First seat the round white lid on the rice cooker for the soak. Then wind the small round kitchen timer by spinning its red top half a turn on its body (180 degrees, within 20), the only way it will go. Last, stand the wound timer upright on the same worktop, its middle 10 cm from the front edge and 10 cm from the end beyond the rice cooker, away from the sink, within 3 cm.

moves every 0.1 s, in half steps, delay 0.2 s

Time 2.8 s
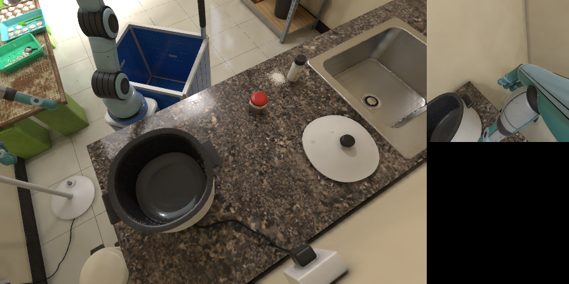C566 R400592298569566472454511412114t518487647i525624648m505625649r485625645l467623622e387570449

hold
R515500501t500503501i500499501m500499500r500499500l500499500
R536502504500498502500t500507502i500496501m500498500r500498500l500498501
R565502507t500501500i500499500m500499500r500498500
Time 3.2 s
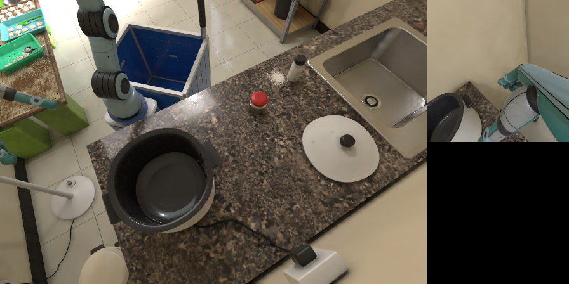C566 R400592298569566472454511412114t518488647i525624649m505624649r485625645l467622623e386570449

R590502507499496504500i500501500r500499500l500501500
R609500506499494504500t500499500i500502499m500497500r500498500l500499501
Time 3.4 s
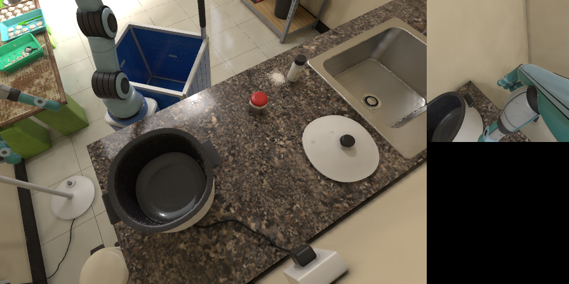C566 R405593298569567473455511412111t518492648i525618650m505623649r485623645l467621623e383570450

R620500510499494506500t500506502i500501500m500498500r500498500
R628500512499494506500t500503501i500499500m500498500r500498500l500499500
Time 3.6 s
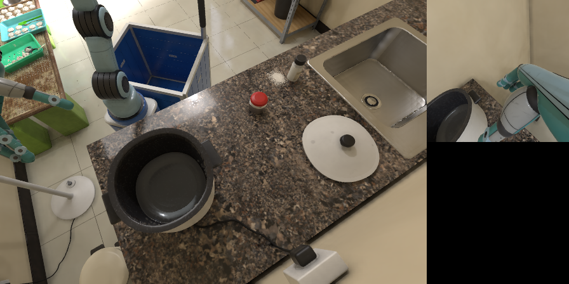C566 R413593299568568474455510411114t518490648i525620650m505623649r485622645l466622623e375570451

R633500515499494506500t500503501r500498500l500498501
R637500514499492504500t500513502i500493501m500496500r500496500l500497501
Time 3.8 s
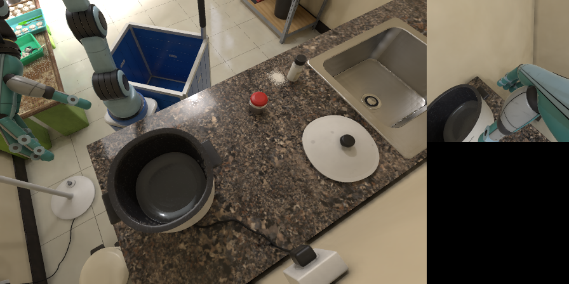C566 R424593300567570475456509410109t518494649i525620650m505621649r485621645l467620624e367569448

R637500512499492504500t500498499i500499499m500497500r500497500l500501500
R639500511501492504500t500497498i500498499m500495500r500496500l500501500
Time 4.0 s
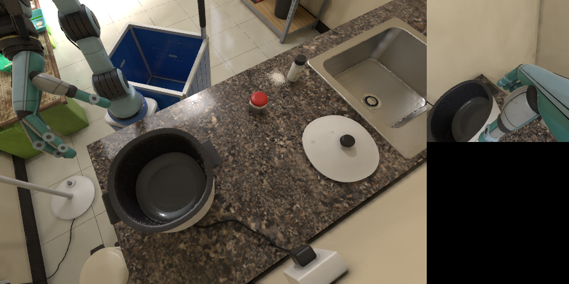C566 R435593302566571475458508410104t518497649i525617650m505620649r485619645l467619625e360568442

R639500513501492504500t500494498r500498500
R639502511501492504500i500497500m500496500r500497500l501498501
